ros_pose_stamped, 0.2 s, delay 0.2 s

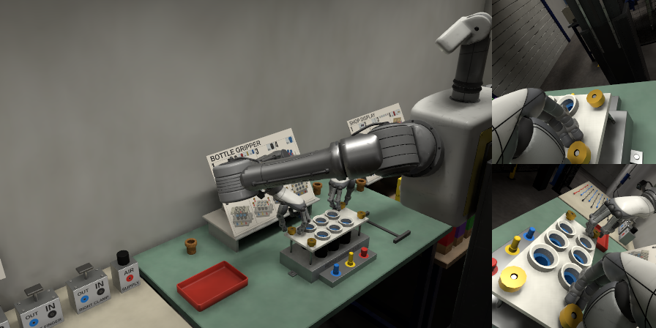R 487 -137 142, 1 -1 -100, 5 100 -1, 32, tips 15 27 134, 26 75 135, 7 75 135, -11 43 70. L 490 122 146, 0 1 -100, 74 68 0, 32, tips 15 -27 134, 26 -75 136, 7 -75 135, -11 -44 70. Base. Camera -432 1122 1016, 69 -59 -42, -66 -75 -1
right_pose: {position: {x: 0.4875, y: -0.1373, z: 0.1422}, orientation: {x: 0.025, y: 1.000, z: -0.007, w: 0.004}}
right_gripper: {position: 0.0320}
right_thumb: {thumb_x: 0.0147, thumb_y: 0.0268, thumb_z: 0.1341}
right_index: {index_x: 0.0259, index_y: 0.0750, index_z: 0.1354}
right_middle: {middle_x: 0.0070, middle_y: 0.0751, middle_z: 0.1350}
right_ring: {ring_x: -0.0110, ring_y: 0.0433, ring_z: 0.0700}
left_pose: {position: {x: 0.4904, y: 0.1218, z: 0.1456}, orientation: {x: -0.403, y: -0.915, z: -0.002, w: 0.004}}
left_gripper: {position: 0.0322}
left_thumb: {thumb_x: 0.0146, thumb_y: -0.0265, thumb_z: 0.1341}
left_index: {index_x: 0.0259, index_y: -0.0748, index_z: 0.1356}
left_middle: {middle_x: 0.0070, middle_y: -0.0750, middle_z: 0.1350}
left_ring: {ring_x: -0.0107, ring_y: -0.0435, ring_z: 0.0703}
base: {forward: 0.0000, left: 0.0000, turn_left: 0.000}

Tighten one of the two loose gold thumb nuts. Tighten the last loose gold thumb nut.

right_pose: {position: {x: 0.4877, y: -0.1360, z: 0.1454}, orientation: {x: -0.311, y: 0.951, z: 0.001, w: -0.002}}
right_thumb: {thumb_x: 0.0145, thumb_y: 0.0261, thumb_z: 0.1341}
right_index: {index_x: 0.0253, index_y: 0.0751, index_z: 0.1358}
right_middle: {middle_x: 0.0070, middle_y: 0.0749, middle_z: 0.1350}
right_ring: {ring_x: -0.0110, ring_y: 0.0433, ring_z: 0.0715}
left_pose: {position: {x: 0.4905, y: 0.1229, z: 0.1458}, orientation: {x: -0.124, y: -0.992, z: 0.001, w: -0.002}}
left_gripper: {position: 0.0323}
left_thumb: {thumb_x: 0.0151, thumb_y: -0.0264, thumb_z: 0.1342}
left_index: {index_x: 0.0258, index_y: -0.0747, index_z: 0.1356}
left_middle: {middle_x: 0.0070, middle_y: -0.0751, middle_z: 0.1349}
left_ring: {ring_x: -0.0107, ring_y: -0.0436, ring_z: 0.0706}
base: {forward: 0.0000, left: -0.0001, turn_left: 0.000}
